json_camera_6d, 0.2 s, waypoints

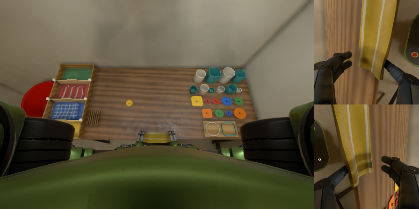R 95 237 911, -17 -41 90, 0 -91 -42, 66, tips 0 -42 145, 12 41 147, -12 41 147. L -101 239 919, 18 -42 89, -1 90 43, 66, tips 0 42 146, 12 -40 146, -12 -41 146. Base. Head 0 69. Camera 963, 0 -36 -93
{"right": {"position": [0.095, 0.237, 0.911], "rotation": [-0.986, 0.069, -0.153, 0.001, -0.909, -0.418], "gripper": 0.066, "thumb": [0.000, -0.042, 0.145], "index": [0.012, 0.041, 0.147], "middle": [-0.012, 0.041, 0.147]}, "left": {"position": [-0.101, 0.239, 0.919], "rotation": [0.984, 0.080, -0.157, -0.006, 0.903, 0.429], "gripper": 0.066, "thumb": [0.000, 0.042, 0.146], "index": [0.012, -0.040, 0.146], "middle": [-0.012, -0.041, 0.146]}, "base": [0.000, 0.000, 0.000], "head": [0.000, 1.200]}

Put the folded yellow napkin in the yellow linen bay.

{"right": {"position": [0.096, 0.236, 0.908], "rotation": [-0.986, 0.069, -0.154, 0.001, -0.908, -0.418], "gripper": 0.066, "thumb": [0.000, -0.042, 0.145], "index": [0.012, 0.041, 0.147], "middle": [-0.012, 0.041, 0.147]}, "left": {"position": [-0.101, 0.236, 0.911], "rotation": [0.985, 0.080, -0.156, -0.006, 0.905, 0.425], "gripper": 0.066, "thumb": [0.000, 0.042, 0.146], "index": [0.012, -0.041, 0.146], "middle": [-0.012, -0.041, 0.146]}, "base": [0.000, 0.000, 0.000], "head": [0.000, 1.199]}
